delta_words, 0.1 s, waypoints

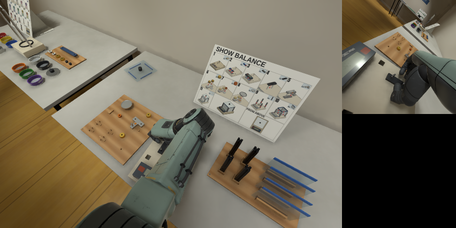R -46 614 311, 0 100 1, -84 0 54, 18, tips 23 31 129, 23 82 131, 7 54 97, -13 49 80. Base. Camera 661, -2 79 61, 100 3 0

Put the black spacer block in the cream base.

R up 20 tipnear 1 open 1t500500500i500500500m500499500r500500500
